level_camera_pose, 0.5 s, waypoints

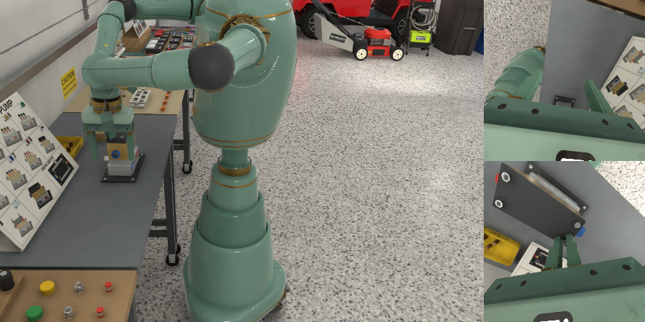R -386 561 1151, 0 100 0, 75 0 -66, 9. L -301 497 901, 0 100 0, -100 0 -4, 77. Base. Camera 1567, 2 49 87, 100 -4 0
R404640538500600500575500434009 L425624475500600500400500496077 B500500500

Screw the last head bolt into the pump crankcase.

R404640538500600500540500408007
